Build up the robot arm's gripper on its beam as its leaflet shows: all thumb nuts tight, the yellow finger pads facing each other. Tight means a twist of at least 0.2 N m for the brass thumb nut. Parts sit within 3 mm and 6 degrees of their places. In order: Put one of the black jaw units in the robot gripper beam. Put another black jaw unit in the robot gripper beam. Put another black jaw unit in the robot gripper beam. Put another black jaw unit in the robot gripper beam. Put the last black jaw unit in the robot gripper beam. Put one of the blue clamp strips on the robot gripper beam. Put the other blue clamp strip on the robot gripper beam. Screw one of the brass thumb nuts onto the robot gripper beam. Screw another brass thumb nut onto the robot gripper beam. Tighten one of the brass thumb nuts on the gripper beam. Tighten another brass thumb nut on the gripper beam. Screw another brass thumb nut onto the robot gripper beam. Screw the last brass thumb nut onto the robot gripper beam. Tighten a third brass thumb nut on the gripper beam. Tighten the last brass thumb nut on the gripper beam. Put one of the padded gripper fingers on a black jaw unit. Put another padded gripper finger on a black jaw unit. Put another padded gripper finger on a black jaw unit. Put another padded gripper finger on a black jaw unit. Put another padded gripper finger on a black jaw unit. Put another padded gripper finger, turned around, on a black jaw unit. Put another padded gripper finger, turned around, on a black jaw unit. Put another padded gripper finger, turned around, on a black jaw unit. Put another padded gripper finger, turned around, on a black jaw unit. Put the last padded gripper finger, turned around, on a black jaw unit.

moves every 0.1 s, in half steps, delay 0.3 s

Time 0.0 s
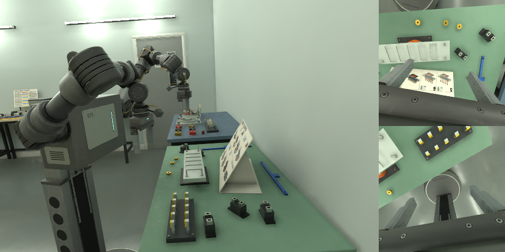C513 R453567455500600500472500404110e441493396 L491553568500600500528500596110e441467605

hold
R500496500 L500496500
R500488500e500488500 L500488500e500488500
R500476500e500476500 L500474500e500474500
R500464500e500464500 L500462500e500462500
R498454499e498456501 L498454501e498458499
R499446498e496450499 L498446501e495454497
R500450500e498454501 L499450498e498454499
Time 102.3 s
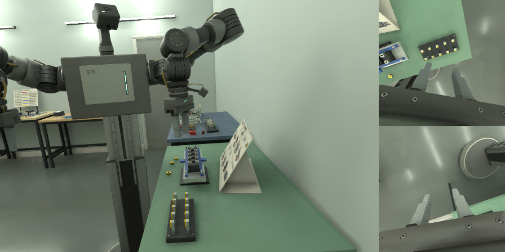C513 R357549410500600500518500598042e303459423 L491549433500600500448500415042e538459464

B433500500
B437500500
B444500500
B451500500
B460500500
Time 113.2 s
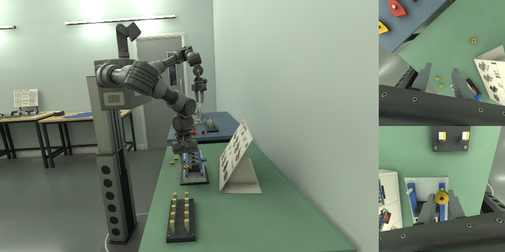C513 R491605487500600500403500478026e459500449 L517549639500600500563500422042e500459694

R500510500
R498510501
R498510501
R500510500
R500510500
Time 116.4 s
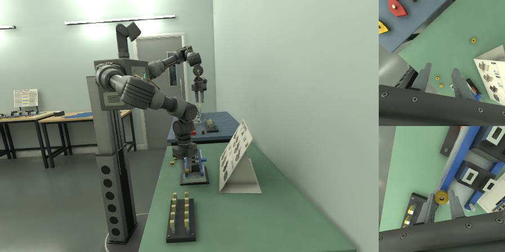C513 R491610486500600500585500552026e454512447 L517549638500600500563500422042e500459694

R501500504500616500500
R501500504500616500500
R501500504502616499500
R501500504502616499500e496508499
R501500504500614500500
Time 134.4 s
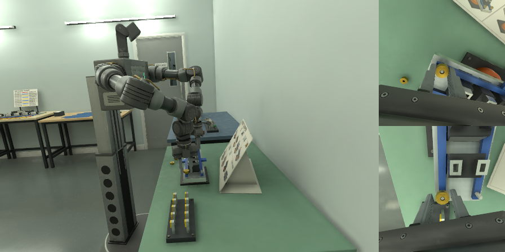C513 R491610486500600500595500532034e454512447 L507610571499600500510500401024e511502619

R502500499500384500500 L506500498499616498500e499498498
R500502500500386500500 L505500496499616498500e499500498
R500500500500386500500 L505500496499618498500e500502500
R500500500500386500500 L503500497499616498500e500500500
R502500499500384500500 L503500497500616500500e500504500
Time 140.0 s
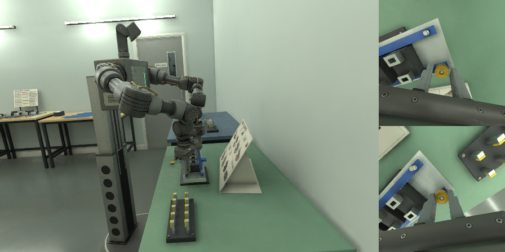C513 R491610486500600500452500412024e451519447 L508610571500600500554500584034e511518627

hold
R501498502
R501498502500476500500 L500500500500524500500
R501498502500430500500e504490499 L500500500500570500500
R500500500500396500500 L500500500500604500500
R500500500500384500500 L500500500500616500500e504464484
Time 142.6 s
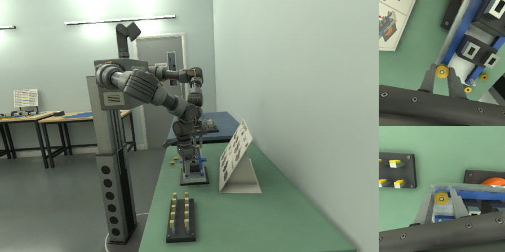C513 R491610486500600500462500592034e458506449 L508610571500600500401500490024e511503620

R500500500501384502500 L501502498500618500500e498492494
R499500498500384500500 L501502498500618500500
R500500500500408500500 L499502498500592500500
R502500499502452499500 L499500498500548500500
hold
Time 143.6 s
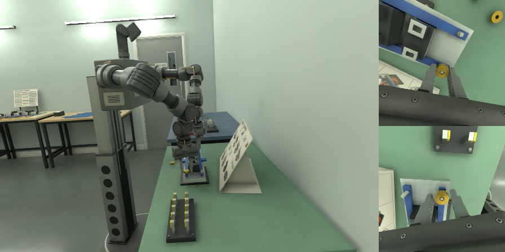C513 R491611486500600500404500471034e460502450 L508610571500600500480500598024e511499617

hold
hold
hold
R499500498498526501500e505498505 L501500502500474500500
R499502498498570501500 L500500500500430500500
R499502498500604500500 L500500500500396500500
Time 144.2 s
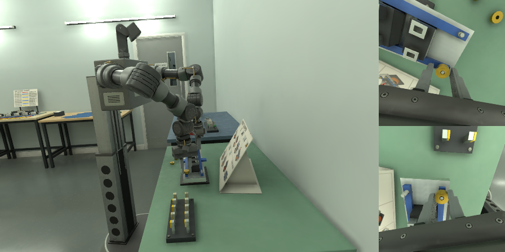C513 R491610486500600500404500471024e460502450 L508610571500600500480500598034e511499617

R499502498500616500500 L500500500500384500500
R498502499500618500500 L500500500500382500500
R498502499500618500500e493512496 L500502500500382500500
R498502499500620500500 L500500500499382498500
R498502501500618500500 L500500500499384498500
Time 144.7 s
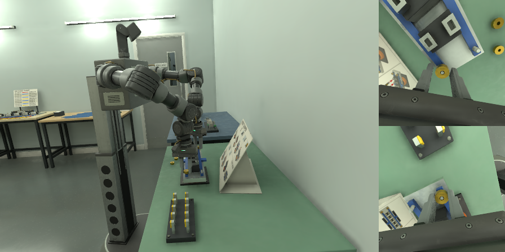C513 R491610486500600500406500533024e459504449 L508610571500600500426500567034e511504620

R498502501500618500500 L500500500500384500500
R498502501500618500500 L498500501500382500500
R498502501500616500500e493510496 L498500501500384500500
R496502501500618500500 L501500502500384500500e499510502
R496502501500618500500 L500500500500382500500e499498498
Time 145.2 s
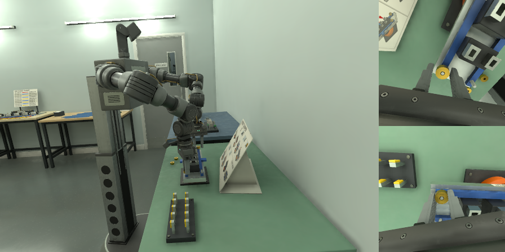C513 R491610486500600500483500599024e457508448 L508610571500600500405500468034e511513625

R497502503500618500500 L499498498499382498500e499500498
R499502502500618500500 L498500501500384500500e499502498
R499502502500616500500 L499500502500384500500e500502500
R499502502500616500500 L501500502500384500500e500498500
R499502502500618500500 L498500501500382500500e499502498
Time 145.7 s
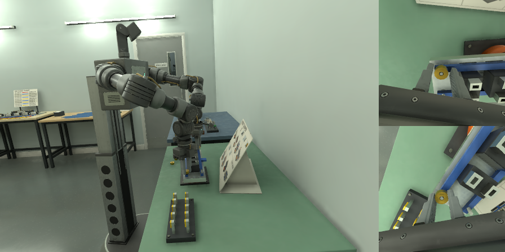C513 R491610486500600500577500563024e455511447 L508610571500600500482500402034e511517626

R499502502500618500500 L500498500500382500500e501494496
R499502502500618500500 L498500501500382500500e500500500
R501502502500616500500 L500500500500384500500e500500500
R501502502500616500500 L501500502500384500500e500504500
R501502502500618500500 L500500500500384500500e500502500
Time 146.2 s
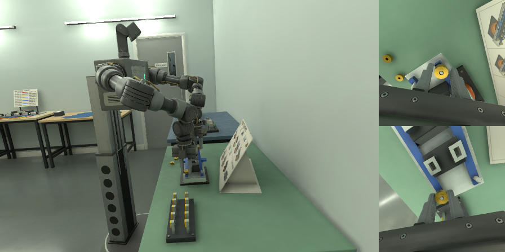C513 R491610486500600500593500464024e453514447 L508610571500600500576500436034e511517626

R501502502500618500500 L500500500500382500500e500498500
R501502502500618500500 L500500500500382500500e499502504
R501502502500618500500 L500500500500382500500
R501502502500592500500 L500500500500408500500e499510502
R502502501500548500500 L501500502500452500500
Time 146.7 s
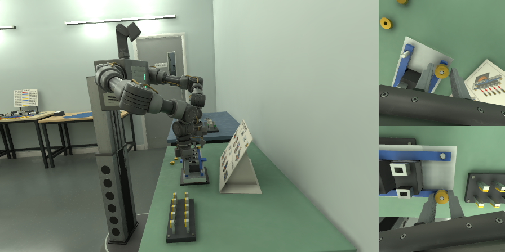C513 R491611486500600500515500401024e452517447 L508610571500600500594500534034e511517626

hold
L500500500
hold
R500502500500500500515 L500500500500500500466
R500502500500500500510 L500500500
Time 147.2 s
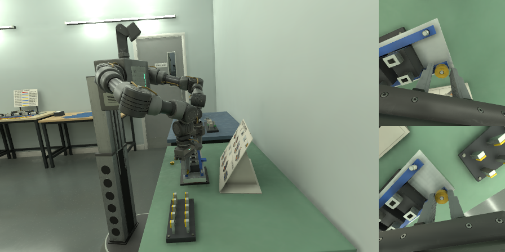C513 R491611486500600500453500412024e451519447 L508610571500600500555500584034e511518627

hold
hold
R501498502
hold
R501498502500474500500 L500500500500526500500
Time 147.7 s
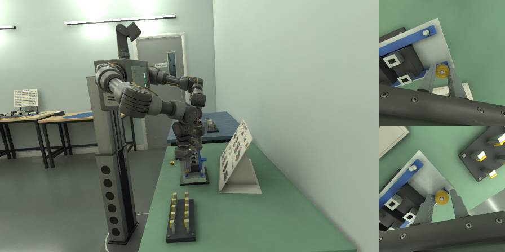C513 R491611486500600500453500412034e451519447 L508610571500600500555500584024e511518627

R500500500500430500500 L500500500500572500500
R500500500500396500500e504486499 L500500500500604500500e505470488
R500500500500384500500 L500500500500614500500
R500500500500382500500 L501500502500616500500
R500500500500382500500 L501500502500618500500e502466485
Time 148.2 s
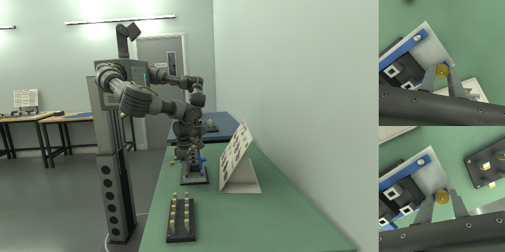C513 R491611486500600500484500401034e451519447 L508610571500600500579500561024e511517626

R500500500500384500500 L502500501500618500500
R500500500500382500500e506484500 L502500501500618500500
R500500500500382500500 L502500501500616500500
R502498499500382500500 L502500501502618499500
R502500501500382500500 L504500501502618499500
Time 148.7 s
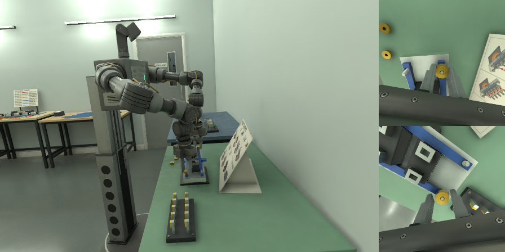C513 R491611486500600500578500437034e453516447 L508611571499600500592500462024e512508622

R502500499500384500500e509484502 L504500501500616500500e498488492
R500500500500384500500 L504500501500616500500e500496500
R501500502500384500500 L504500501499616498500e501498502
R501500502500382500500 L504500499499616498500e499498498
R502500499500382500500 L504500499500618500500e502514506
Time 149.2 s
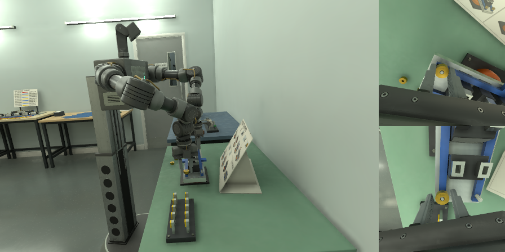C513 R491611486500600500593500537034e454513447 L508611571499600500512500401024e511502619

R502500499500384500500 L504500499500618500500e502514506
R500500500500382500500 L504500499500618500500e501510502
R500500500500382500500 L503500497500616500500e500506506
R499500498500382500500 L503500497500616500500
R500500500500384500500 L503500497500618500500e499496498
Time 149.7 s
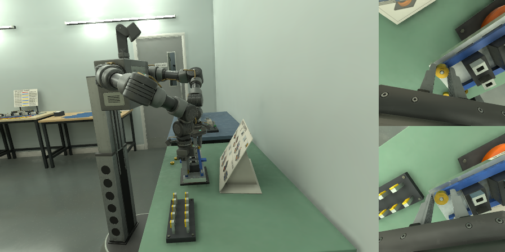C513 R491611486500600500513500599034e457509448 L508611571500600501419500441024e511503619

R499502498501384502500 L503500497500618500500e501504504
R502500499501382502500 L501500498500618500500e501504504
R502500499500382500500 L501500498500616500500e500500500
R500500500500382500500e510482506 L501500498500616500500
R498500501502384499500 L501500498500618500500
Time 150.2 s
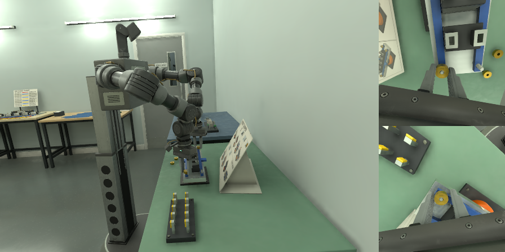C513 R491611486499600499420500560034e459506449 L508611571500600500409500541024e511504620

R500498500502408499500 L499500498500594500500
R499502498500452500500 L499500498500548500500
hold
hold
hold
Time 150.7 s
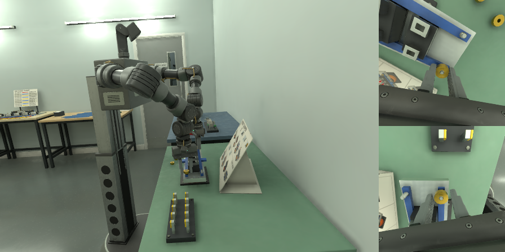C513 R491611486500600500404500472034e460502450 L508611571500600500478500598024e511500617

R500500500500502500466 L499500498500498500515
L499500498500500500510
hold
hold
hold
hold
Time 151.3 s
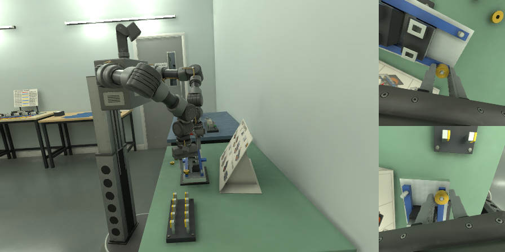C513 R491611486500600500404500471025e461502450 L508611571500600499480501598031e511499617

R500500500500526500500 L501500502500474500500
R500500500500572500500e498506499 L500500500500428500500
R500500500500606500500 L500500500500394500500
R498500501500618500500 L500500500500382500500
R498500501500620500500 L501500502500380500500
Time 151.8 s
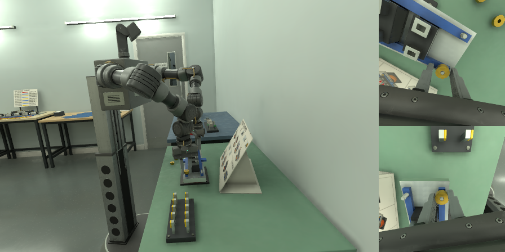C513 R491611486500600500401500483024e461502450 L508611571500600500468500595034e511500617

R498500501500622500500e493512496 L501500502500380500500
R498500501500622500500 L498500501499382498500
R498500501500620500500 L498500501499382498500
R498500501500620500500 L498500501500382500500
R498500501500622500500 L500500500500380500500
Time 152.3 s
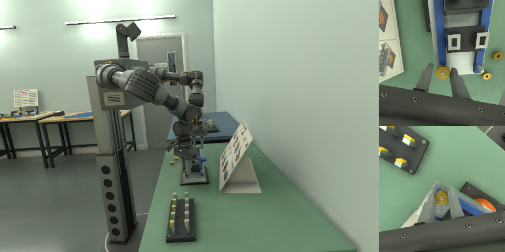C513 R491611486500600500438500578024e459506449 L508611571500600500402500518034e512508622

R498500501500622500500e493510496 L500500500500382500500
R498500501500620500500 L499500502499382498500e499510504
R499500502500620500500 L499500502499382498500e501496496
R499500502500622500500 L499498498500380500500e500496500
R499500502500620500500 L498500501500380500500e499498498
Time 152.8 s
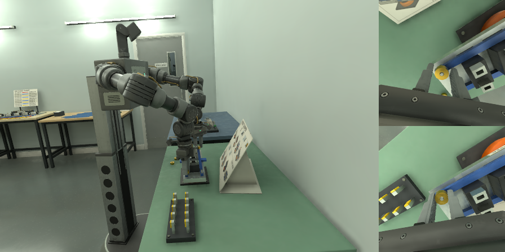C513 R491611486500600500540500592024e456510448 L508611571500600500436500423034e511517626

R499500502500620500500 L499500502500380500500e500502500
R499500502500620500500 L499498502500382500500e501500502
R499500502500620500500 L501500502500382500500e500500500
R499500502500604500500 L500498500500382500500e500498500
R499500502500574500500 L498500501500380500500e500500500
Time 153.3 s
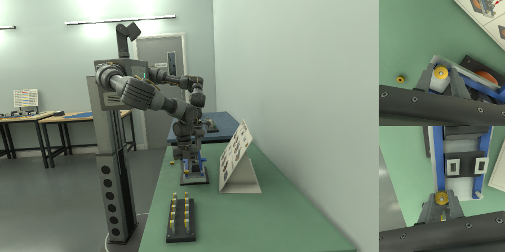C513 R491611486500600500600500507024e454513447 L508611571500600500537500407034e511517626

R501500502500550500500 L498500501500382500500e500502500
R501500502500540500500 L500500500500382500500e500500500
R501500502500538500500 L500500500500406500500e500498500
R501500502500538500500 L500498500500452500500
R501500502500540500500
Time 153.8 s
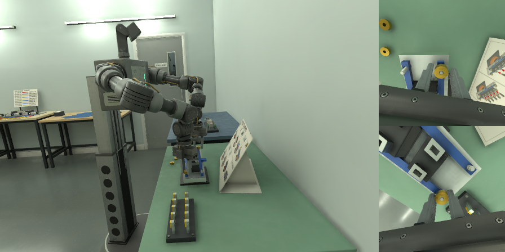C513 R491611486500600500579500439024e453515447 L508611571499600500599501488034e511517626

R501500502500540500500
R501500502500540500500
R501498502500540500500
R501498502500540500500
R501498502500540500500
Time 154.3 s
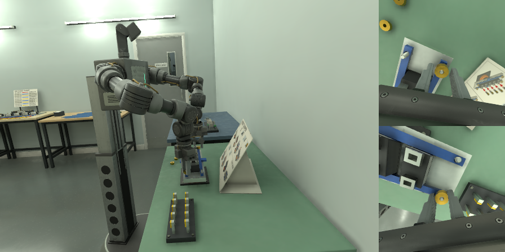C513 R491611486500600500553500415024e452516447 L508611571499600500598501520034e511517626

R501498502500536500500
R501500502500500500500
hold
hold
hold
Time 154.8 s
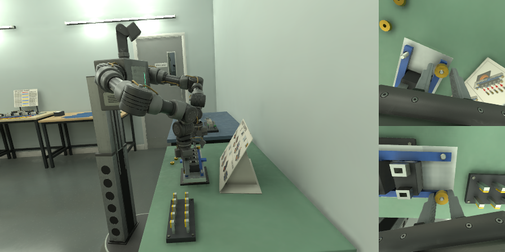C513 R491611486500600500525500403024e452518447 L508611571499600500598501520034e511517626

hold
L500500500500500500466
hold
hold
hold
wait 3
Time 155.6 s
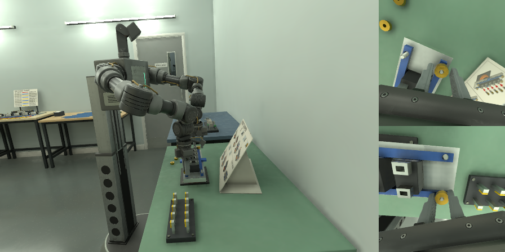C513 R491611486500600500530500405024e452518447 L508611571499600500598501520033e511517626

L501500502500530500500
L501500502500574500500
L501500502500606500500
L502500501500618500500e503466487
L502500501500620500500
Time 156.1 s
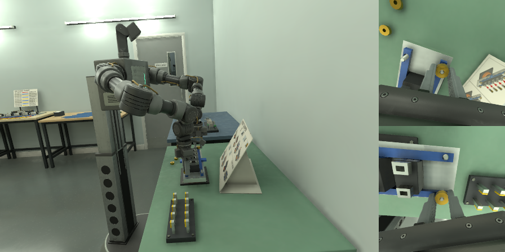C513 R491611486500600500531500405024e452518447 L508611571499600500600501506024e511516626

L502500501500620500500
L504500501500620500500e499462482
L504500501500618500500
L506500500500620500500
L506500500499618498500e500490492
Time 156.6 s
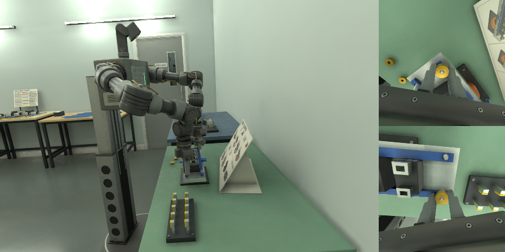C513 R491611486501600500531500405024e452518447 L508611571499600500555501416024e511509622

L506500498499618498500e501502502
L506500498499618498500e501508504
L506500498499618498500e500500500
L505500496499618498500e499498498
L505500496499600498500e499498498
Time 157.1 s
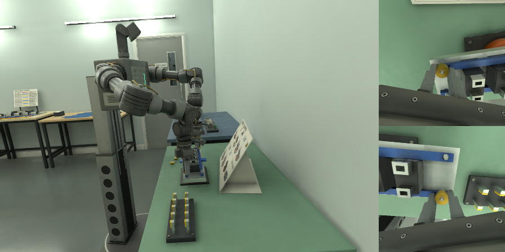C513 R491611486501600500531500405024e452518447 L507611571500600501453500412024e511504620

L505500496499568498500e501508502
L505500495500548500500
L503500495500542500500
L503500495498540499500
L503500495498540499500e501502502
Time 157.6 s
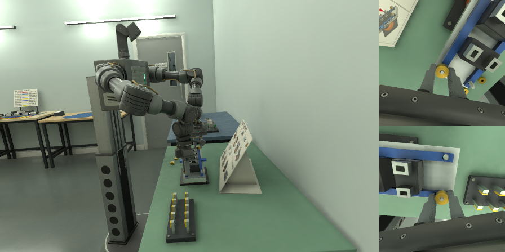C513 R491611486501600500531500405024e452518447 L508611571500600501403500475024e511504620

L503500495498540499500e501508504
L503500495498540499500
L503500495498542501500
L503500495498542501500e500494500
L503500495498534499500e501506504
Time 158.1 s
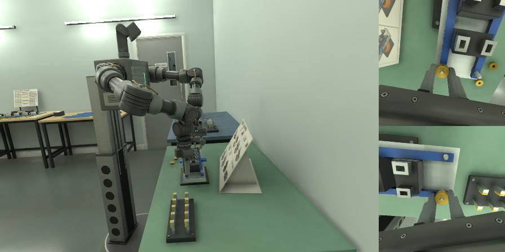C513 R491611486501600500531500405024e452518447 L508611571500600500401500511024e511504620

L501500496498524499500
R500500500500500500500 L500500500500496500500e499498498
hold
hold
hold
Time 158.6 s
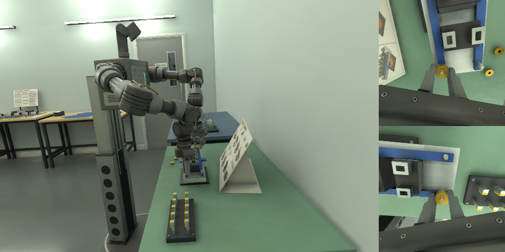C513 R491611486501600500531500405024e452518447 L508611571500600500407500537024e511504620

hold
L500500500500504500500
L500500500500508500500
L500500500500508500500
L500500500500506500500
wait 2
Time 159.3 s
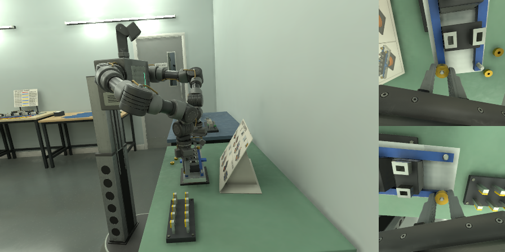C513 R491611486501600500531500405024e452518447 L508611571500600500406500535024e511503619

R500500500500500500515 L501500502500504500514
R500500500500500500512 L501500502500504500512
L500500500500502500500
hold
L500500500
hold
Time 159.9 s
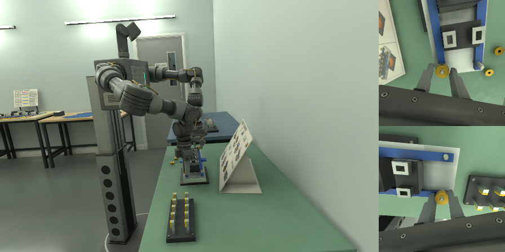C513 R491611486501600500531500405028e452518447 L508611571500600500407500536038e511503620

R501490502 L501488502
R501474502 L500470500
R499458511500488500500e512462497 L500438508500498500500
R491450527500470500500e523444502 L501404525500494500500
R485450550500446500500e532450512 L505382548500486500500
R480462570500424500500e544454525 L510382572500480500500
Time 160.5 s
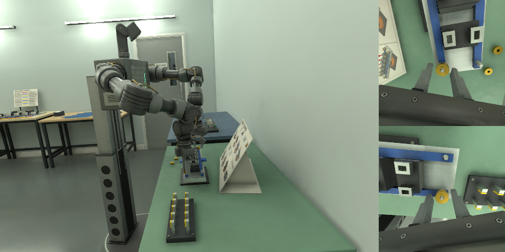C513 R491609486501600500531500405036e452517447 L508608571500600500407500536036e512501620

R477476581498410501500e553466535 L511392590501474502500
R478486583498404501500e556484544 L514402602501472502500
R478494583499404502500e555498549 L514410610501468502500
R477498581501404502500e561486560 L514416617500466500500
R475502582501404502500e563486568 L513422621500466500500
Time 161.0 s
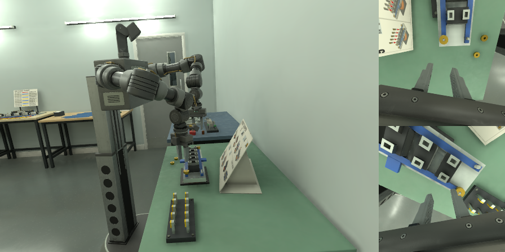C513 R487599500501600500575499433036e461505451 L510581585500600500403500524036e515480637

R476506584500404500500e560496574 L514428625501464502500
R476508584500406500500 L515434627501464502500
R476512584500404500500 L516440624502464501500
R475516582500406500500 L513454604502470501500
R478518583500404500500 L509468574501478502500e461482567
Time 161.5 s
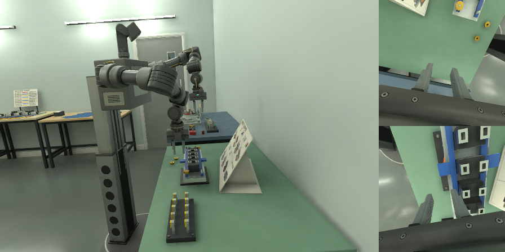C513 R481598521500600500599500514036e477503467 L514560614500600499400500495036e511464670

R477522581501406502500 L503484541500488500500e476488534
R477524579501406502500 L502492516e491496513
R477530579502406499500
R477534581502406499500e519528596
R476540584500404500500
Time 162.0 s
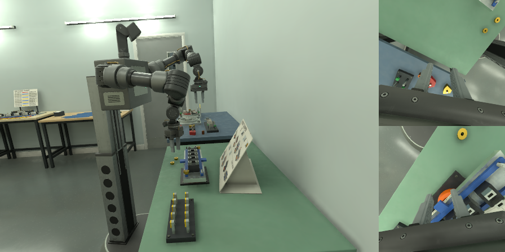C513 R475603543500600500553500585036e488509490 L517549638500600499404500472036e500458693

R476548584500404500500
R478560577502410499500
R481570566502424499500e485564565
R486568546502446499500e480560547 L499500498
R492554523500470500500
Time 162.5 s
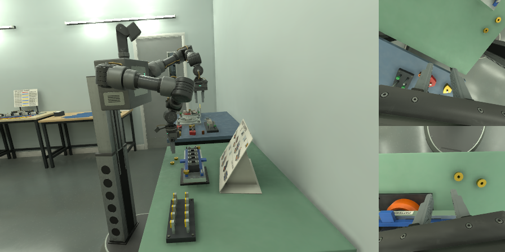C513 R469613564499600500470500596036e493517515 L517549638500600500404500472036e500459693

R498534509502488499500
R501516502502496499500
hold
hold
hold
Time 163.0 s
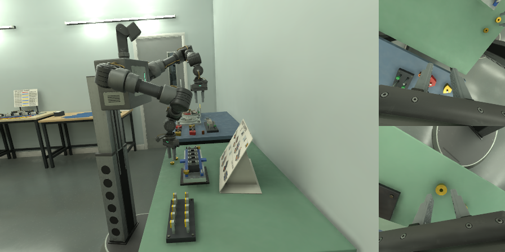C513 R466627575499600500433500575036e489530526 L517549638500600500404500472036e500459693

R498512499499502498506
R497526497
R497534497
R499534496
R499522498
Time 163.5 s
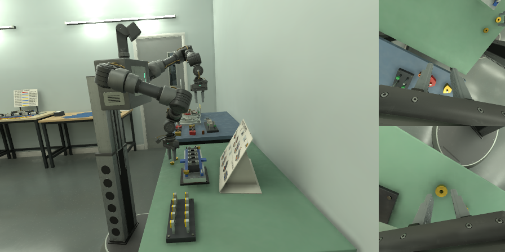C513 R466630575500600500433500575040e489531526 L517549638500600500404500472036e500459693

hold
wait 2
R500500500500500500460
R500500500500500500460
R500500500500500500460
hold
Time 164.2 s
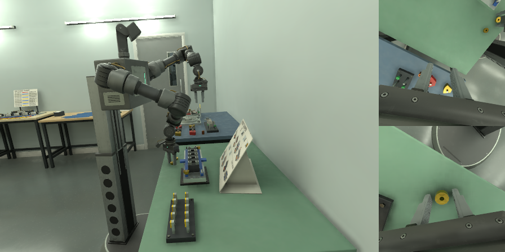C513 R466635574500600500434500575042e487535525 L517549638500600500404500472036e500459693

R500500500500500500473
hold
R500490500
R499472498
R506446486500496500500
R517418464500488500500
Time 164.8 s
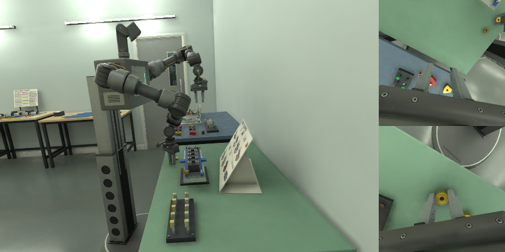C513 R466635574500600500434500575024e487535525 L517549638500600500404500472036e500459693

R529406440500480500500
R539410416498474501500
R547420402499470502500
R551430394501466502500
R553440392501464502500e481422381
